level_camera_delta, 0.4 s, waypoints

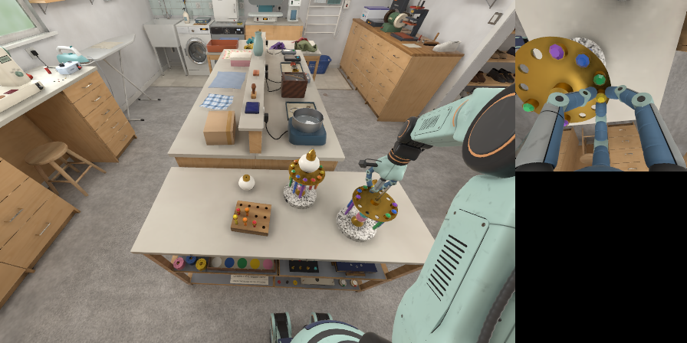R 438 547 406, 1 100 2, 62 -2 78, 15, tips 0 -16 147, 14 7 146, -13 7 147. Base. Camera 742, 0 75 66, 100 0 0

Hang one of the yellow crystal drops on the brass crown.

R500496500498500500486t500502499i498499499m502499499 B500501500
